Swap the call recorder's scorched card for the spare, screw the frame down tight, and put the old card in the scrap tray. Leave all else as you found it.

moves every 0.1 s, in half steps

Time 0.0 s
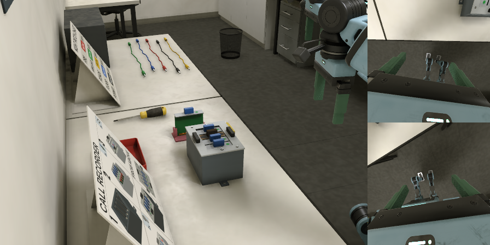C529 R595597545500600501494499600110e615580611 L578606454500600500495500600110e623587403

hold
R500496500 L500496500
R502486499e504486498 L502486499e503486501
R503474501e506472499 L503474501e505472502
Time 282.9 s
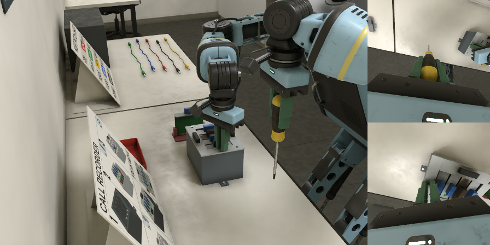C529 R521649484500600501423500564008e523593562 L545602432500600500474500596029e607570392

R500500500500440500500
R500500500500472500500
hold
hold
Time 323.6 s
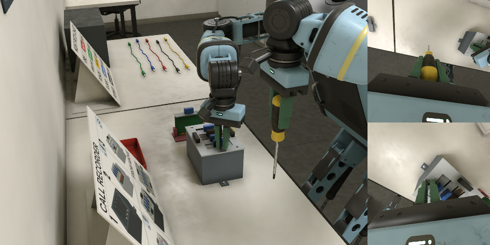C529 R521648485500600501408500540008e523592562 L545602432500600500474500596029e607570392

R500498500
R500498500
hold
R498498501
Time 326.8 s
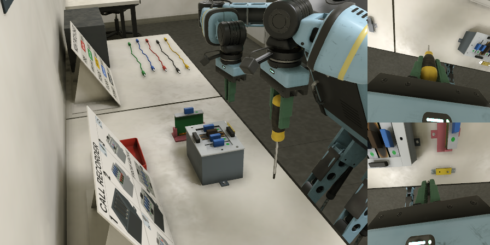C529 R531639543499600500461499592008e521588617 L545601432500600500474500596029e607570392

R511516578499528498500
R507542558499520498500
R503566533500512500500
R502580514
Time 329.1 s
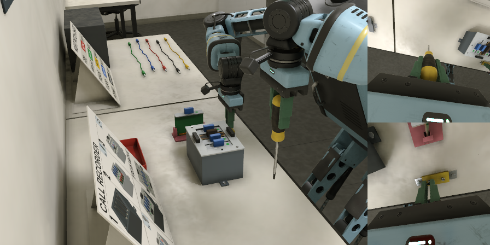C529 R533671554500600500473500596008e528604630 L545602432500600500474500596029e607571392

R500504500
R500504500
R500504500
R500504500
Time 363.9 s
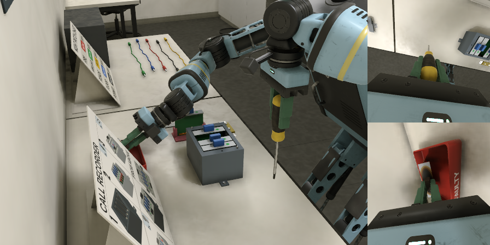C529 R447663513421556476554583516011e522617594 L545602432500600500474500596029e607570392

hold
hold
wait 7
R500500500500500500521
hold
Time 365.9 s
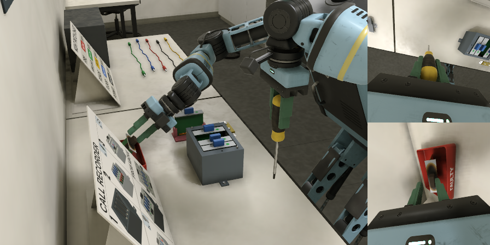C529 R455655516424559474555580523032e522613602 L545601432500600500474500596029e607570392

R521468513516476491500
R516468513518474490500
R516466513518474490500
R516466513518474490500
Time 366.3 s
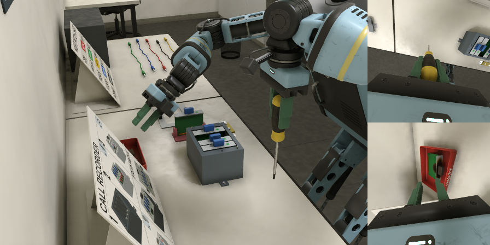C529 R459648519434568468553572544032e520604608 L545602432500600500474500596029e607570392

R516466513518476490500e494450518
R515468515518476490500
R520472516517474489492
R523482518517474489500
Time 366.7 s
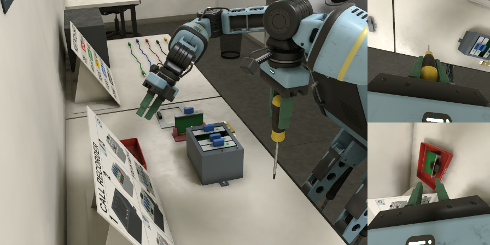C529 R463641522446577466548561563032e520595613 L545602432500600500474500596029e607571392

R526492521518474490500
R530500524518476490500
R532502523516476491500
R534502523515474489500
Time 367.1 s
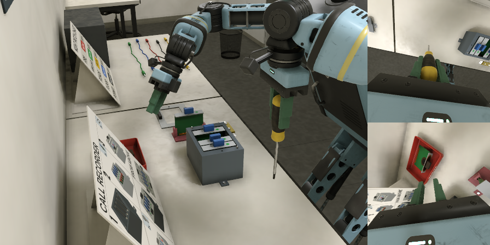C529 R470641527458585467538549578024e521591617 L545602432500600500474500596029e607571392

R532502525517474489500
R532502523518474490500
R532502525518476490500
R533502527518476490500
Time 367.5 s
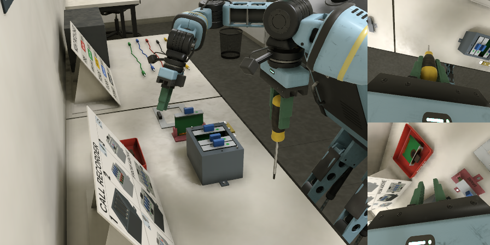C529 R477641533471591472525536590024e522588620 L545602432500600500474500596029e607571392

R532500525518474490500
R532500525518474490500
R533502527518476490500
R533504527518476490500
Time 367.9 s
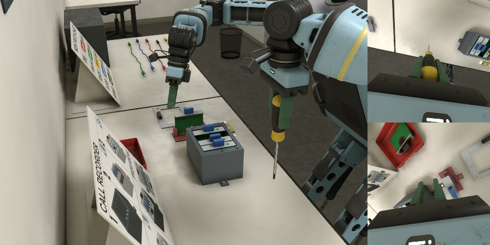C529 R485642538482596480508522597024e522586622 L545602432500600500474500596029e607571392

R533502527517474489500
R533500527517474489500e502484504
R533500527518476490500
R533500527518476490500
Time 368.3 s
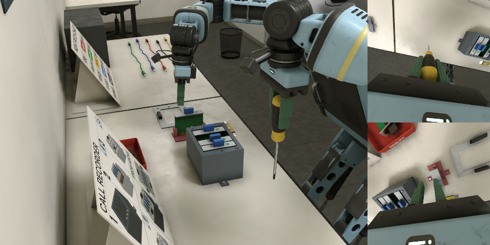C529 R491642544492599488493511599024e523584623 L545602432500600500474500596029e607571392

R532502525516474491500
R530508524516476491500
R525516522514480492500
R515528511508488494500
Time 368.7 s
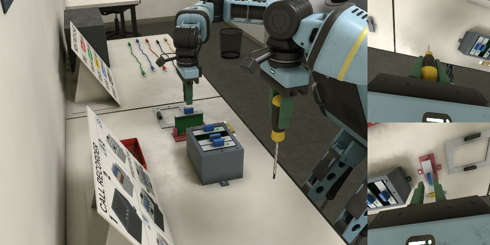C529 R498644549500600500474500597024e523583623 L545601432500600500474500596029e607571392

R506536504
R500524500
hold
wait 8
R498502501
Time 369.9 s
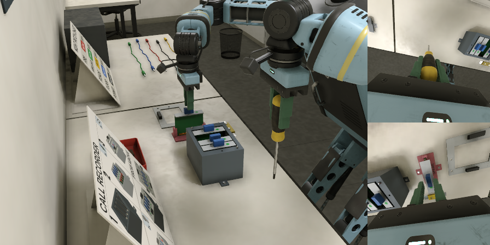C529 R498649549500600500474500597024e522586622 L545602432500600500474500596029e607571392

R498506501501500502500
R498510501
R498510501
R498508501
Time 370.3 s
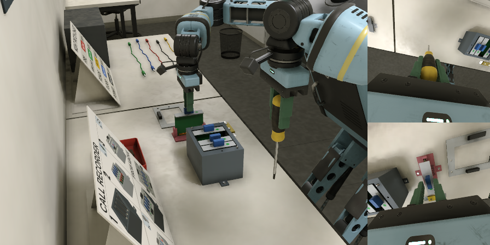C529 R498650550500600501474499597024e522586622 L545602432500600500474500596029e607571392

R498508501
R500510500
R502510499
R502508499
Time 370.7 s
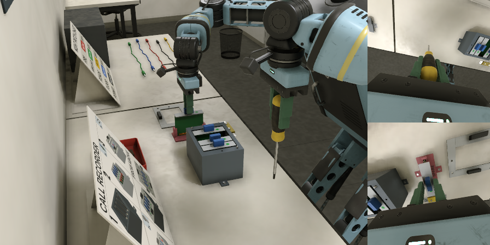C529 R498652549500600501474499597024e522587622 L545602432500600500474500596029e607571392

R500506500
hold
hold
R500500500500498500476
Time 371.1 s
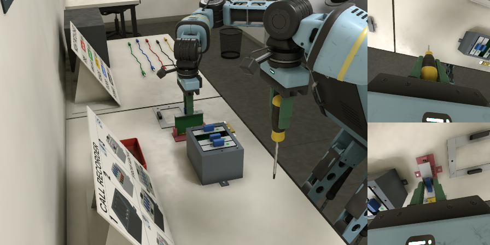C529 R498653549499600501474499597024e522588622 L545602432500600500474500596029e607571392

hold
R500500500500500500500
hold
hold
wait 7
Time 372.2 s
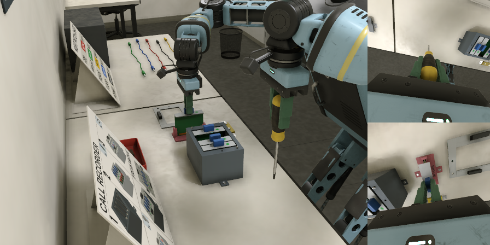C529 R498653549499600501473499596011e522588622 L545602432500600500474500596029e607571392

R501488502
R501476502
R498462501
R498452501
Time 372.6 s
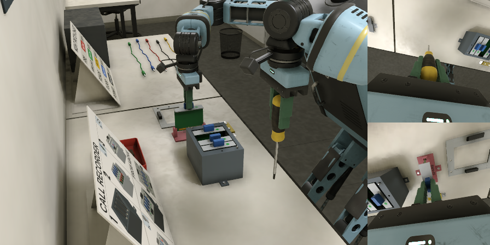C529 R498648550499600500473499596011e522586623 L545602432500600500474500596029e607571392

R499442503e503468501
R501438502
R500438500
R500438500
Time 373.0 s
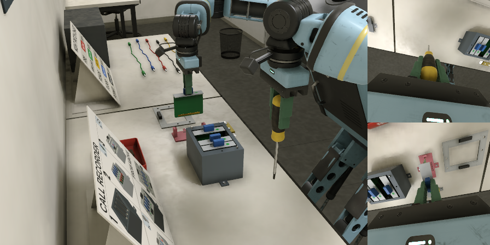C529 R497634550499600501473499596011e523579623 L545602432500600500474500596029e607570392

R502434499
R503434497
R506444484
R511456469
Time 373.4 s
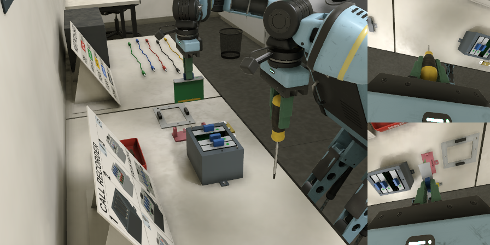C529 R499620548500600501473499596011e523574621 L545602432500600500474500596029e607570392

R517474454e491480463
R521494443
R523500440
R522498439
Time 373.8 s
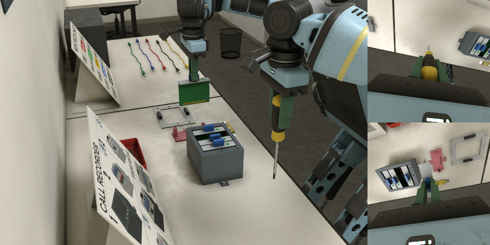C529 R503618535499600501473499596011e521571612 L545601432500600500474500596029e607571392

R524502440
R524502440e494490450
R524500440
R525496442
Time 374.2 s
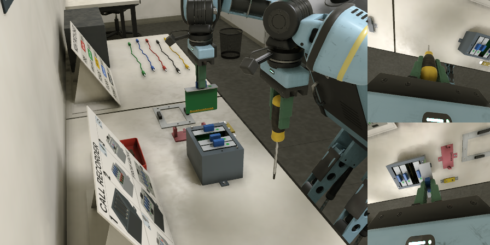C529 R508618524499600501473499596011e519569600 L545602432500600500474500596029e607571393

R525496442
R525500442
R523506442
R521514448
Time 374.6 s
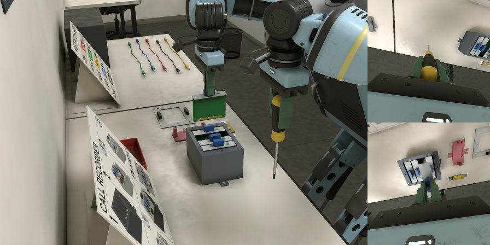C529 R514619509500600501473499596011e519569587 L545602432500600500474500596029e607571393

R512532467
R505544487
R501538497
R500526500
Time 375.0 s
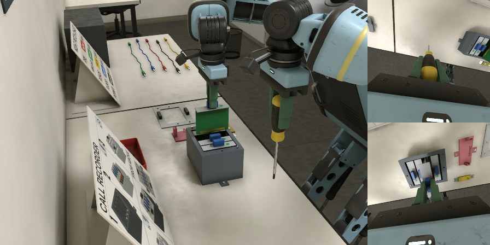C529 R515626506500600501473499596011e518573583 L545602432500600500474500596029e607571392

R500514500
hold
hold
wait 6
R498500501
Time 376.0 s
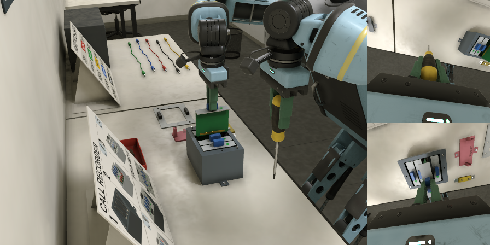C529 R515628506499600501473499596011e518574583 L545602432500600500474500596029e607571392

R496502502
R496504502
R498506501
R500506500e501496502
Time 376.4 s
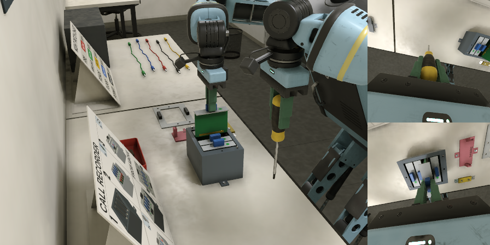C529 R514629506500600501473499596011e518574583 L545602432500600500474500596029e607571392

R500506500
R499504498
R502506499
R502506499
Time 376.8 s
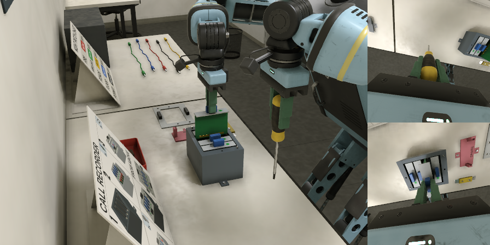C529 R514630506499600501473499596011e518574583 L545602432500600500474500596029e607571393

R500506500
R498506501
R500506500
R500504500
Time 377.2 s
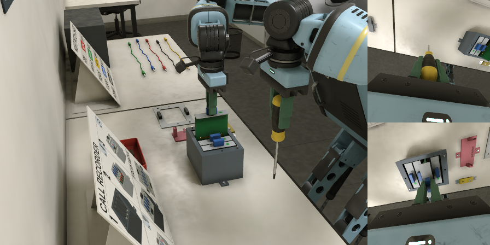C529 R514632506500600501473499596011e518575583 L545602432500600500474500596029e607571392

R500504500
R500506500
R500506500
R500504500
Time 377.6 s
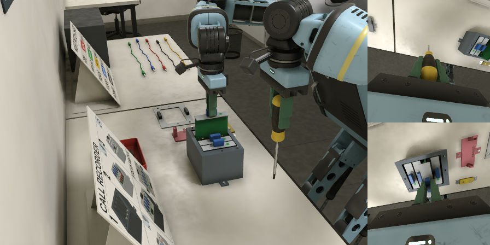C529 R514633506500600501473499596011e518576583 L545602432500600500474500596029e607571392

R500504500
R498506501
R498506501
R497504499
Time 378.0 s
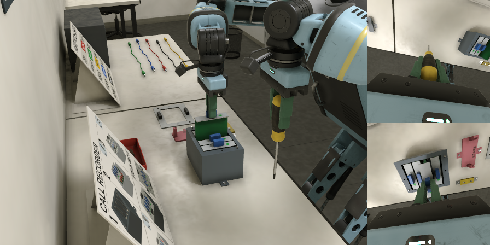C529 R514634506500600501473499596011e518576583 L545602432500600500474500596029e607571392

hold
hold
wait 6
R500504500
R502506499
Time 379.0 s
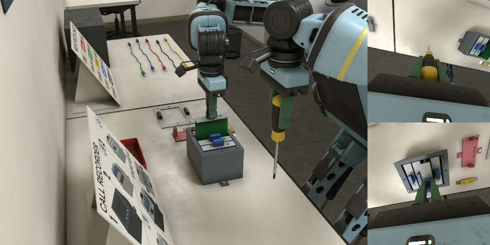C529 R514635506500600501473499596011e518577583 L545602432500600500474500596029e607571392

R502508499
R500510500
R500512500
R501510502
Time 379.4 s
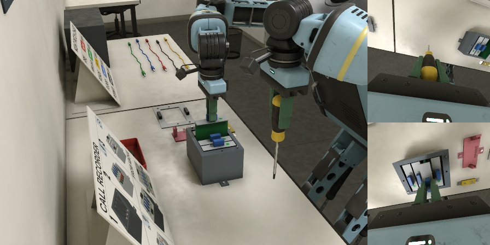C529 R514637506500600501473499596011e518578583 L545602432500600500474500596029e607571392

R500510500
R500510500
R500510500
R502510499
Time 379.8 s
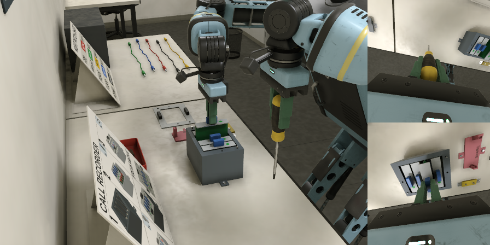C529 R514639506499600501473499596011e518579583 L545602432500600500474500596029e607571392

R502512499
R500512500
R500510500
R500510500
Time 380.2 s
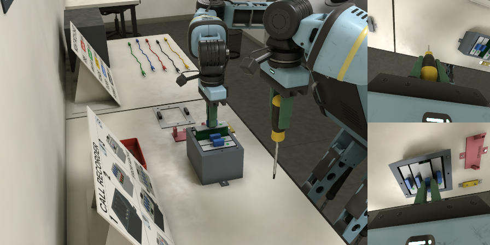C529 R515642506499600501473499596011e517580583 L545602432500600500474500596029e607571392

R500510500
R500510500
R497510499
R497510499
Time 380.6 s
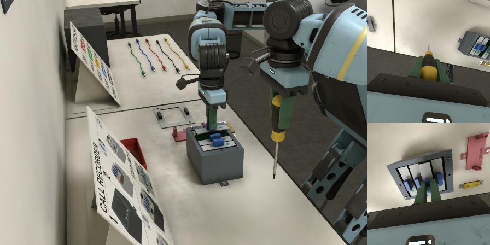C529 R514644506500600501473499596011e517582583 L545602432500600500474500596029e607571392

R500510500
R500512500
R500510500
R500506500
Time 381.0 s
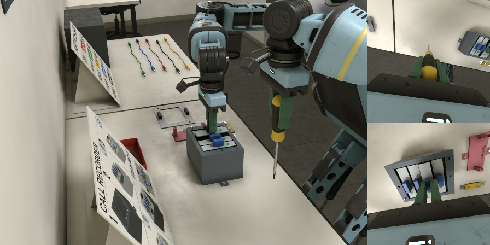C529 R514647506500600501473499596011e517583582 L545602432500600500474500596029e607571392

R500506500
R500506500
R500504500
R500504500
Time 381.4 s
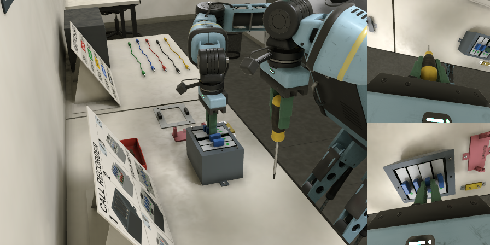C529 R514648506500600501473499596011e517584582 L545602432500600500474500596029e607571392

R500504500
R500504500
R500504500
R500504500
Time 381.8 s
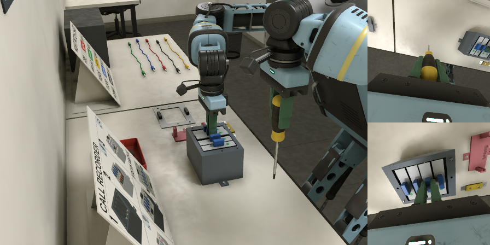C529 R514649506499600501473499596011e517584582 L545602432500600500474500596029e607571392

R500504500
R500504500
R500504500
hold
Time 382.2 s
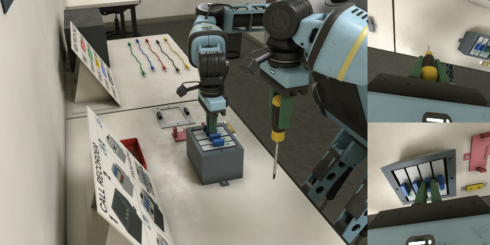C529 R514650506500600501473499596011e517585582 L545602432500600500474500596029e607571392

R500502500
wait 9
R500504500
hold
R500506500
R500506500
R500506500
hold
R500508500
hold
R500510500
hold
R500512500
hold
R500514500
R500516500
hold
R500518500
hold
R498520501
hold
R498522501
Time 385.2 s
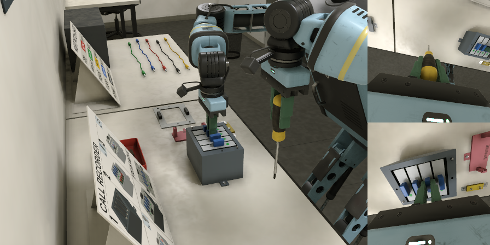C529 R515650506499600501473499596011e517585582 L546601432500600500474500596029e607571392

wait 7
R498520501
R500516500
R500512500
R499508503
R498506501
R500502500
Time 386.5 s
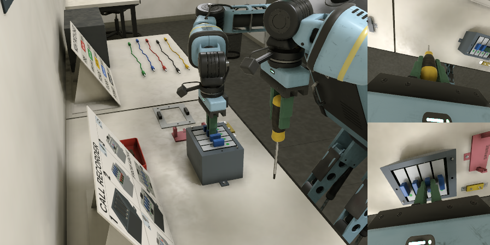C529 R515650506499600501473499596011e517585582 L546602432500600500474500596029e607571392

hold
R500500500
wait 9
R498498501
hold
R498496501
hold
hold
hold
R498494501
hold
hold
hold
hold
hold
hold
R498498501
R500500500500500500514
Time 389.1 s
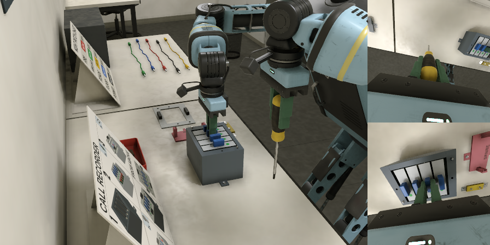C529 R515650506499600501473499596011e517585583 L545601432500600500474500596029e607571392

R498500501500500500509
hold
hold
hold
hold
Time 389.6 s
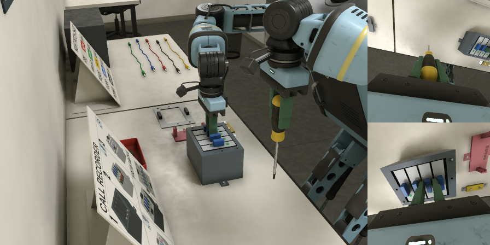C529 R514650506499600501473499596020e517585583 L545602432500600500474500596029e607571392

R502484499
R501468502
R498450505499504498500
R493444514499508498500e503464516
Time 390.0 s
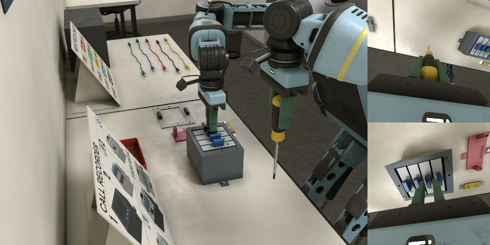C529 R514645506500600501474499596020e517582584 L545602432500600500474500596029e607571392

R489460535500518500500
R485486556500526500500
R486504569502530499500
R486500569500532500508
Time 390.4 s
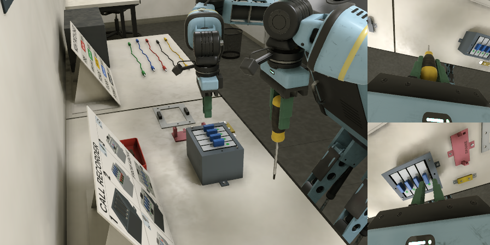C529 R511639517500600501492499600020e517578594 L545602432500600500474500596029e607570392

R488502564500532500500
R487504562502532499500
R487506562502530499500
R486506565500530500500
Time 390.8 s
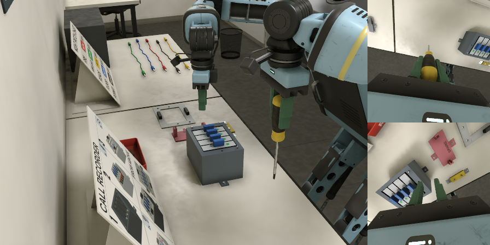C529 R509639530500600501514499599028e519578608 L545602432500600500474500596029e607570392

R486506565500532500500
R487504562500532500500e514496555
R490502563500532500500
R488498564502530499500
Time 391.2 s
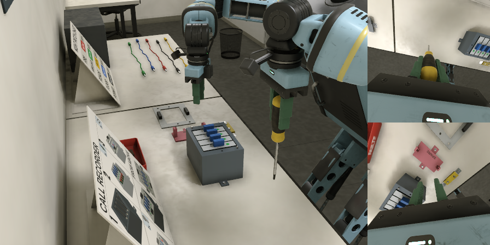C529 R506640546500600500540500592028e522579621 L545602432501600500474500596029e607571392

R486498565502530499500
R486504565500532500500
R484506565500532500500
R484506565500530500500
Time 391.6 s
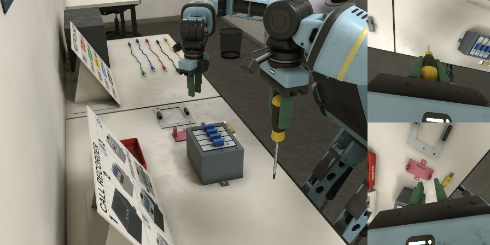C529 R503641560501600500561499579028e528580633 L545602432500600500474500596029e607571392

R486506565500530500500e528500547
R488506564502530499500
R485504563502532499500
R483504562500532500500
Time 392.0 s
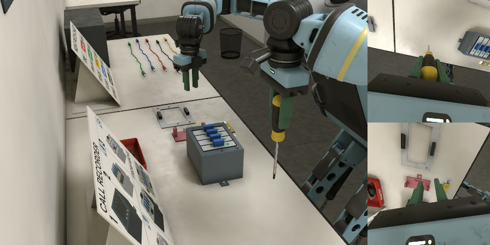C529 R499642574501600501578499563028e534581643 L545601432500600500474500596029e607571392

R485510561500530500500
R486520558500530500500
R488546544500528500500
R491570530501526502500e508518509
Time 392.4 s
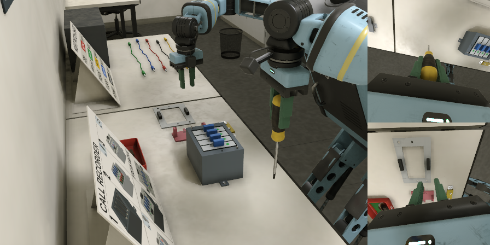C529 R496647587501600500590499543028e540584650 L545601432500600500474500596029e607571392

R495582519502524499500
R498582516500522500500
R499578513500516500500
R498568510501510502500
